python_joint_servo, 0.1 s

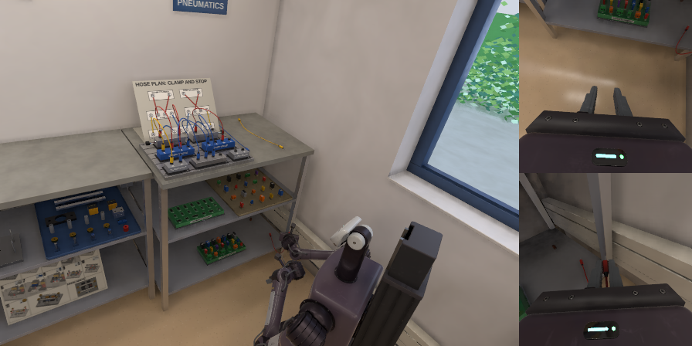R joints 6 49 -30 84 49 -65 -126, 512 -579 306, 37 -82 -44, -91 -41 0, 11. L joints 22 -4 -60 107 -50 -101 95, 378 -145 381, 56 -14 -82, -25 -97 -1, 30. Torso joints 192. Base. Camera -53 888 1612, 43 -75 -51, -82 -56 14
right.servo_j([0.106, 0.855, -0.528, 1.470, 0.849, -1.136, -2.203])
right.gripper.move(0.011)
left.servo_j([0.383, -0.066, -1.039, 1.867, -0.877, -1.761, 1.660])
left.gripper.move(0.030)
torso.move(0.192)
base.move(0.000, 0.000, 0.000)

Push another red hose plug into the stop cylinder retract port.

right.servo_j([0.108, 0.851, -0.529, 1.463, 0.847, -1.131, -2.199])
right.gripper.move(0.000)
left.servo_j([0.389, -0.062, -1.045, 1.861, -0.876, -1.753, 1.669])
torso.move(0.199)
